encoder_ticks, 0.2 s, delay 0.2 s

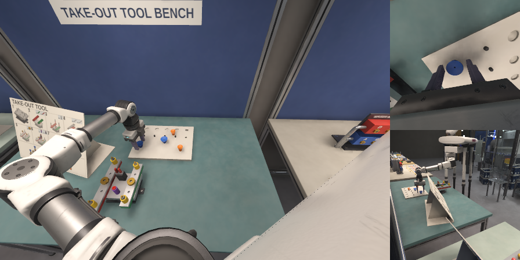R joints -38 93 100 84 86 80 88, 820 -33 42, 0 0 -100, 73 -68 0, 53. Torso joints 683. Base. Camera 241 -40 628, 62 -35 -70, -49 -87 0
1615,3104,3189,3003,3029,2960,3048,53,683,0,0,2048

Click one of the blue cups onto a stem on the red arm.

1612,3104,3189,3007,3031,2956,3046,3,683,0,0,2048
